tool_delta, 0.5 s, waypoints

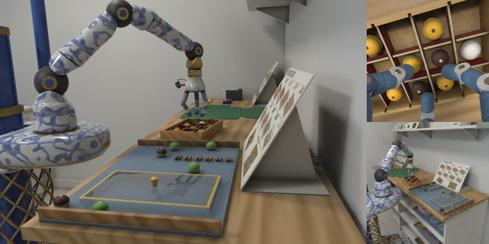R 45 222 1336, 0 100 0, 92 0 38, 39, tips 0 -28 147, 24 14 146, -24 13 147. Base. Camera 307, -1 19 98, 100 4 0

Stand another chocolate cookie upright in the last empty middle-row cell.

R357376485500500485504t500499500i502501500m498501500 B500500500
